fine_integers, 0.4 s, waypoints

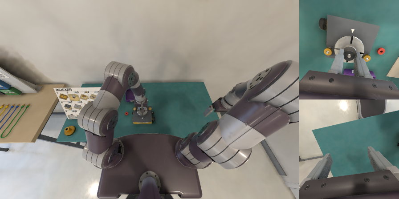R 267 -393 305, 0 0 -100, 0 100 0, 94. L 396 61 133, 0 -1 -100, -3 100 -1, 29. Base. Head 0 57. Camera 12 -2 861, 54 0 -84, 0 -100 0
26683,-39280,30480,-17,31378,44,9400,39554,6134,13262,440,-31394,84,2895,0,0,0,-16,9949

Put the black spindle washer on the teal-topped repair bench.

26671,-39214,30508,0,31427,-4,9400,38199,10995,15500,454,-31374,-23,2398,34,-56,-2,-9,9918
